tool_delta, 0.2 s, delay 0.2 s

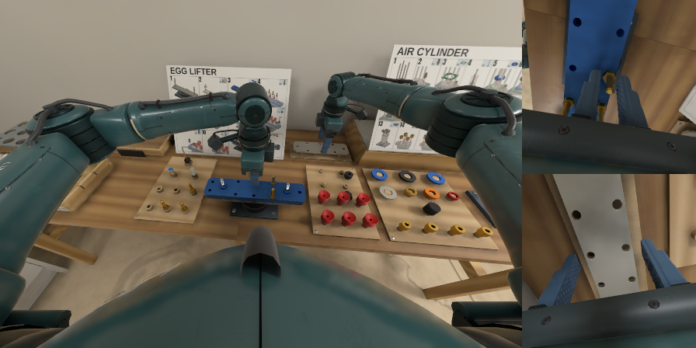R 232 414 518, 0 100 0, -10 0 -100, 72. L -15 364 307, 0 100 2, 9 -2 100, 20. Base. Head 0 49. Camera 456, 0 75 66, 100 0 0

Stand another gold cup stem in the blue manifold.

R500500500 L501500486500500500501
